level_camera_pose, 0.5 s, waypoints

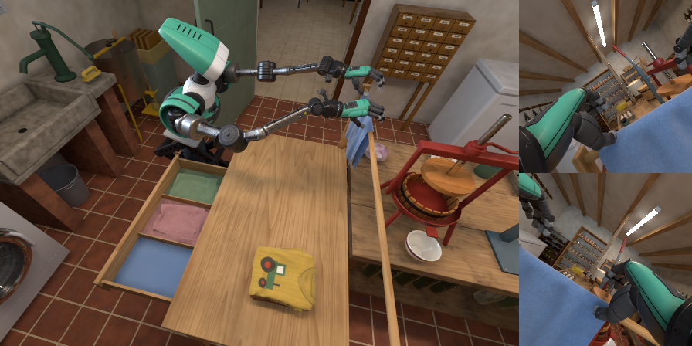R 438 534 722, 75 67 -3, 66 -75 -8, 50, tips 15 15 125, 21 79 126, 4 79 125, -13 80 122, -28 82 109. L 497 521 909, 69 66 -29, -63 75 21, 45, tips 15 -19 124, 21 -79 125, 4 -79 125, -12 -80 121, -28 -82 109. Base. Camera 1732, 4 76 64, 100 -5 0
R609633431575567497566425492050t500500500i500500500m500500500r500500500l500500500 L624630477569566471437575521045t500500500i500500500m500500500r500500500l500500500 B500500500

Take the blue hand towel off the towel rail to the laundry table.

R610636430574567497566426492050l500499500 L623633478569567471437574521055t500510501i500501500
